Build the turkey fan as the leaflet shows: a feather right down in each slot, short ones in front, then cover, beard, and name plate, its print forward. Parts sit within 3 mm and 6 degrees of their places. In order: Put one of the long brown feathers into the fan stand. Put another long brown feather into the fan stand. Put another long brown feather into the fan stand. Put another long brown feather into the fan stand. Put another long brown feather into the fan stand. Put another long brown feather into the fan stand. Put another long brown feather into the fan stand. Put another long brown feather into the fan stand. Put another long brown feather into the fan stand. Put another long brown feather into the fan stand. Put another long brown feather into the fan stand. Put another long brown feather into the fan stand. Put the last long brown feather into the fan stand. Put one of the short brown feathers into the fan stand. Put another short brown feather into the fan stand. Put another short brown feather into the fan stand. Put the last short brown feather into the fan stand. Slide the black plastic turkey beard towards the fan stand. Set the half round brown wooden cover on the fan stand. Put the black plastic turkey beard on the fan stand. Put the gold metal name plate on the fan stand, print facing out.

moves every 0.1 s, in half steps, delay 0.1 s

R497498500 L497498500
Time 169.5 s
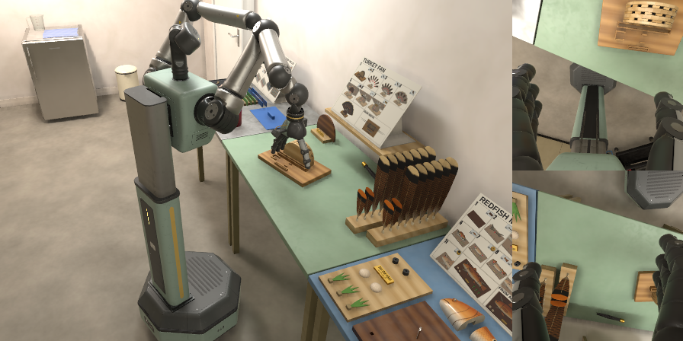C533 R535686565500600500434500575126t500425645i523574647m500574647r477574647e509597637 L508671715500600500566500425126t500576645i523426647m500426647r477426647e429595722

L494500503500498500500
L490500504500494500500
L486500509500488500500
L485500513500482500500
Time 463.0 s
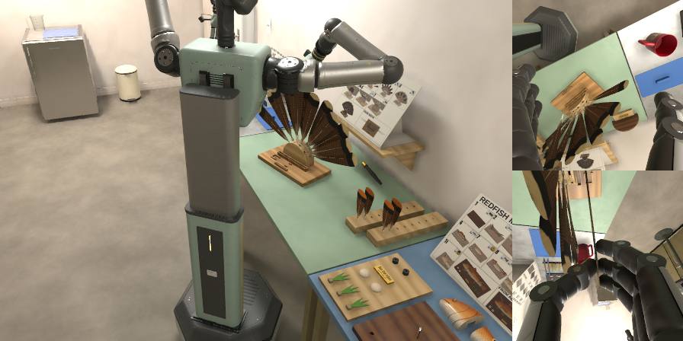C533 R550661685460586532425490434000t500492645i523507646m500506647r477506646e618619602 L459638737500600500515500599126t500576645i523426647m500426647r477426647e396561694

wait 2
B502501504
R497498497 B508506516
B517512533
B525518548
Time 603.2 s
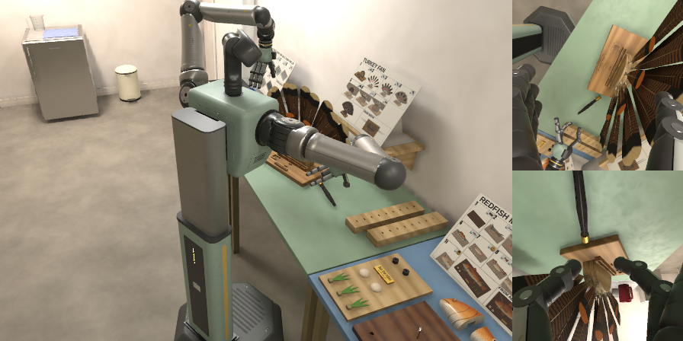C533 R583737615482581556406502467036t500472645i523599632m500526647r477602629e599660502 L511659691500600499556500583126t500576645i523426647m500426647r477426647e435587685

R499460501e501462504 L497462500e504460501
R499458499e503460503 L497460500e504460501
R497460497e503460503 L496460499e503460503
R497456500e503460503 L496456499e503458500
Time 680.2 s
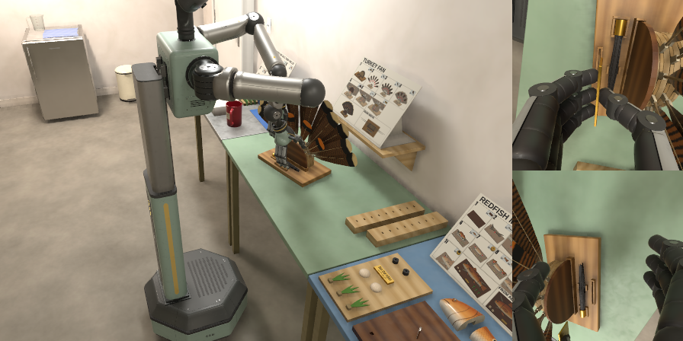C533 R543727635542591509433537436110t500435645i523563647m500563647r477563647e545628572 L530731683502600502577497563000t500509645i523493646m500493647r477493646e497613731

L514570494496500504500
L507564498497500503500e507564490
L504554501496500501500
L500548503496500501500e499550499
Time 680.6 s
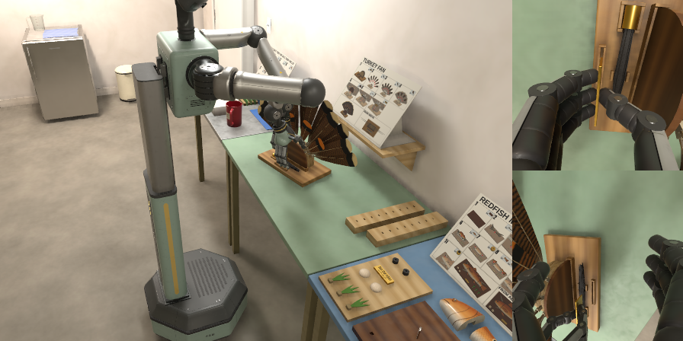C533 R543727635542591509433537436110t500435645i523563647m500563647r477563647e545629572 L534750682497600498577504563000t500509645i523493646m500493646r477493646e500629727

L500540503
L497538503499500501500
L499528501e499532496
L500518503
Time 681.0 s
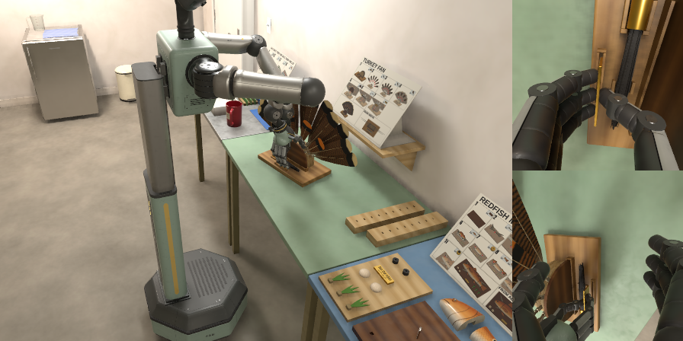C533 R543727635542591509433537436110t500435645i523563647m500563647r477563647e545628572 L534758682495600496577506563000t500509645i523493646m500493646r477493646e499635726

L497508503
hold
hold
hold
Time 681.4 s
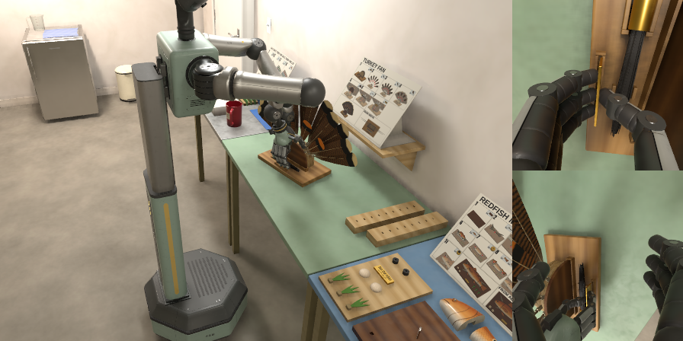C533 R543727635542591509433537436110t500435645i523563647m500563647r477563647e545628572 L534760682495600496577506563000t500509645i523493646m500493646r477493646e499638726

hold
L497500500
hold
L497502500
L497502500
L496504499
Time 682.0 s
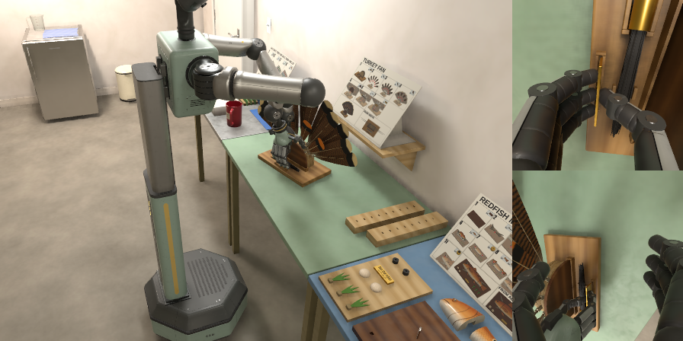C533 R543727635542591509433537436110t500435645i523563647m500563647r477563647e545628572 L534761682495600496577506563000t500509645i523493646m500493646r477493646e499638726

L497504500
L497504500
L496504501
L496506501
